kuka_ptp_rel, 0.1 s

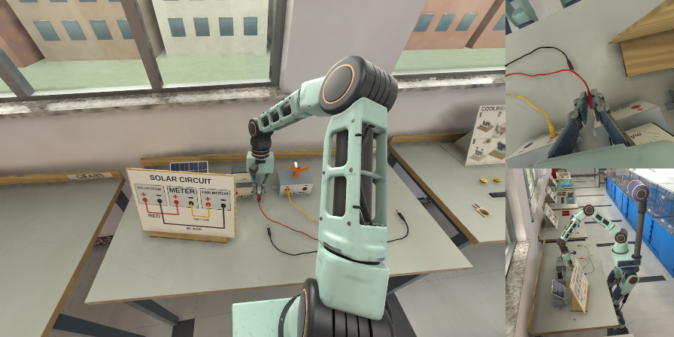R joints 18 48 34 96 -23 61 -149, 473 62 96, -29 4 -96, 12 99 0, 11. Torso joints 389. Base. Camera 1 128 728, 70 -6 -71, -9 -100 0

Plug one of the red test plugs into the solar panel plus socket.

PTP_REL {A1 -0.70, A2 -0.59, A3 0.96, A4 -2.82, A5 0.29, A6 3.62, A7 -1.31}
GRIP(0.0)
